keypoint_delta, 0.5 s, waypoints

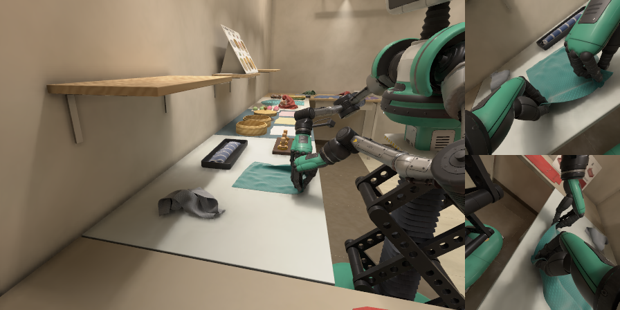R 276 380 910, 1 100 0, -26 0 -97, 0, tips 14 41 124, 23 52 126, 3 50 125, -13 47 122, -27 49 110. L 230 373 777, -5 98 18, 91 12 -39, 0, tips 15 -39 125, 20 -50 125, 4 -48 126, -13 -47 122, -28 -48 109. Base. Camera 406, 0 33 94, 100 0 0

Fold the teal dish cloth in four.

R504507482496499498496499498t503520492i496487495m502495497r500500500l500500500 L503503501502500497502501497t503473489i500514494m500507496r500500500l500500500 B500500500
